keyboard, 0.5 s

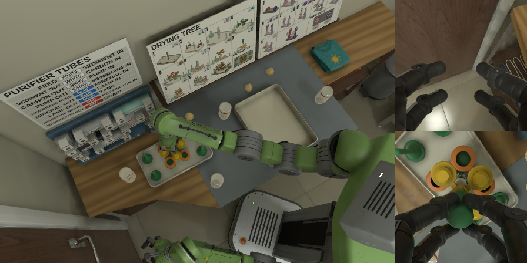R -118 1172 354, 0 100 0, 15 0 99, 2, tips 20 -8 146, 18 9 146, -18 8 145, -18 -9 147. L -196 1215 -79, -64 77 -7, -11 0 99, 32, tips 18 24 147, 18 -24 147, -18 -24 146, -18 24 146. Base. Camera 1397, 0 95 33, 100 1 0

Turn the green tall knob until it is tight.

R> f1 q1 z18 thumb 1 -19 4 index 0 23 5 middle 0 22 5 ring 0 -23 5
